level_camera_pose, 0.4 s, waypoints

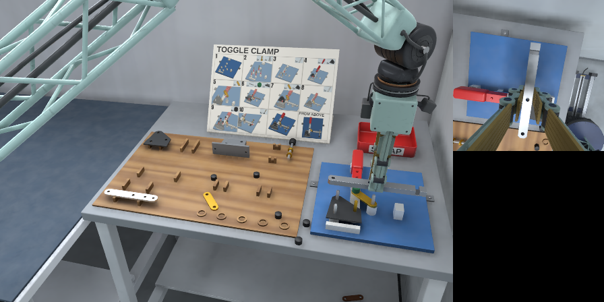R 326 633 796, -2 100 0, -27 -1 -96, 22. Base. Camera 744, -3 55 83, 100 6 0
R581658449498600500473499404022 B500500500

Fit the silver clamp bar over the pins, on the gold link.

R585662448500600500472500404000
